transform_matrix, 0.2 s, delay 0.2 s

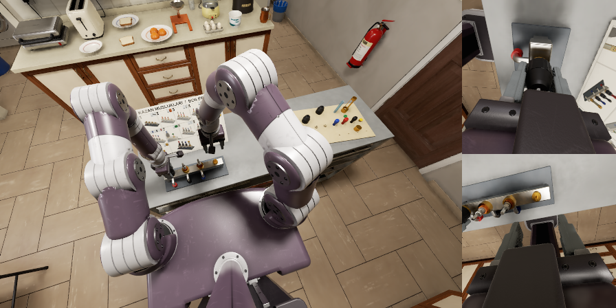R 387 -46 1057, 0 0 -100, 1 -100 0, 60. L 386 189 925, 0 0 -100, 100 -8 0, 41. Base. Camera 5 -17 1714, 45 -13 -89, -27 -96 0
right matrix: 1.000 0.009 -0.003 0.387 0.009 -1.000 0.000 -0.046 -0.003 0.000 -1.000 1.057; gripper: 0.060
left matrix: 0.077 0.997 -0.002 0.386 0.997 -0.077 -0.001 0.189 -0.001 -0.002 -1.000 0.925; gripper: 0.041
base: 0.000 0.000 0.000

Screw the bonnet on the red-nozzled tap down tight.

right matrix: 1.000 0.009 -0.003 0.386 0.009 -1.000 0.000 -0.046 -0.003 0.000 -1.000 1.057
left matrix: 0.541 0.841 -0.004 0.385 0.841 -0.541 0.000 0.190 -0.002 -0.003 -1.000 0.926; gripper: 0.038
